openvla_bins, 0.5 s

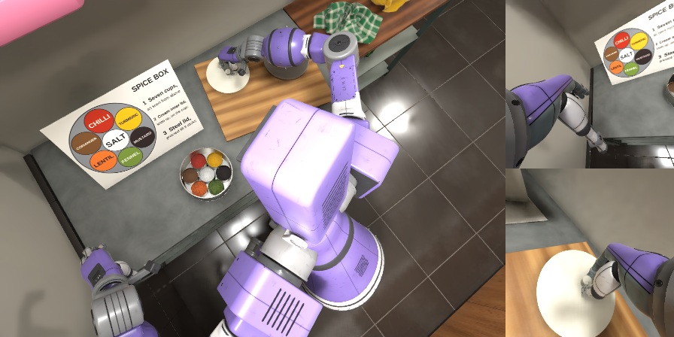R -97 -393 1155, -6 25 97, -84 -53 9, 7, tips 15 31 125, 16 62 126, 6 44 67, -10 42 59. L -316 222 685, -5 25 97, 84 54 -9, 96, tips 15 12 123, 21 -106 124, 4 -106 125, -13 -107 122. Base. Camera 1060, 5 -25 -97

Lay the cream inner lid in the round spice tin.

128 127 124 128 128 128 0 129 130 127 128 127 127 128 128 128 128 128 128 128 128 128 128 128 128 255 128 128 128 128 128 128 128 128 128 128 128 128 128 128 128
